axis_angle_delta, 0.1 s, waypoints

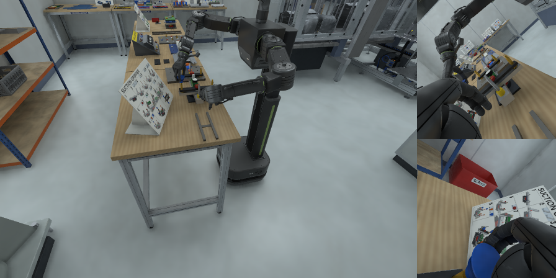R 543 49 1065, 5 4 -100, 65 76 6, 31, tips 13 17 104, 21 61 105, 5 61 105, -8 36 47, -18 35 43. L 445 355 1070, 0 -34 -94, -1 94 -34, 52, tips 13 -7 105, 20 -71 106, 6 -72 105, -9 -34 55, -18 -33 50. Base. Camera 655 1177 1595, -19 -71 -67, -97 23 2

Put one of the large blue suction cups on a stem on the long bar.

right position: 0.0 0.0 -0.1; rotation: -0.98 0.14 0.13 0.4; gripper: 1.7; thumb: 0.1 1.3 -0.3; index: -0.2 -0.6 -0.1; middle: 0.1 -0.6 -0.2; ring: 0.0 0.0 0.0; little: 0.0 0.0 0.0
left position: -0.1 0.0 0.0; gripper: 5.2; thumb: 0.0 0.0 0.0; index: 0.0 0.0 0.0; middle: 0.0 0.0 0.0; ring: 0.0 0.0 0.0; little: 0.0 0.0 0.0
base: 0.0 0.0 0.0
